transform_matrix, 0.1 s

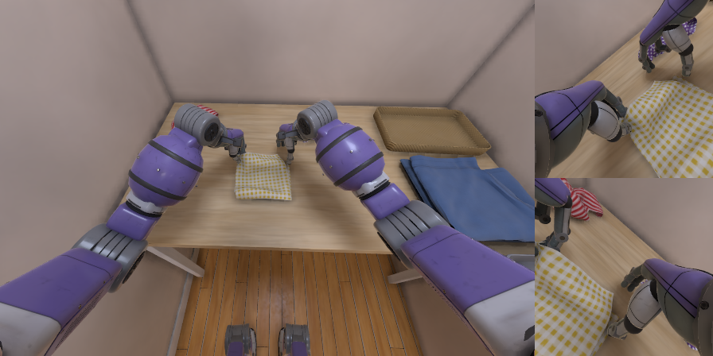R 600 -59 845, -5 6 -100, 96 26 -4, 70, tips 15 4 124, 24 90 125, 6 90 125, -10 40 66. L 555 91 862, -7 -5 -100, -97 25 5, 0, tips 17 -42 123, 24 -57 125, 6 -56 125, -10 -43 56. Base. Head 0 54. Camera 154 0 1317, 58 0 -81, 0 -100 0
right matrix: -0.261 0.964 -0.054 0.600 0.963 0.264 0.056 -0.059 0.069 -0.037 -0.997 0.845; gripper: 0.070; thumb: 0.015 0.004 0.124; index: 0.024 0.090 0.125; middle: 0.006 0.090 0.125; ring: -0.010 0.040 0.066
left matrix: -0.250 -0.966 -0.070 0.555 -0.966 0.254 -0.054 0.091 0.070 0.054 -0.996 0.862; gripper: 0.000; thumb: 0.017 -0.042 0.123; index: 0.024 -0.057 0.125; middle: 0.006 -0.056 0.125; ring: -0.010 -0.043 0.056
base: 0.000 0.000 0.000
head: 0.000 0.950

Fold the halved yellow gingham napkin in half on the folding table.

right matrix: -0.261 0.964 -0.054 0.600 0.963 0.264 0.056 -0.055 0.069 -0.037 -0.997 0.841; gripper: 0.071; index: 0.024 0.089 0.125
left thumb: 0.017 -0.056 0.117; index: 0.022 -0.048 0.122; middle: 0.005 -0.047 0.120; ring: -0.011 -0.043 0.056
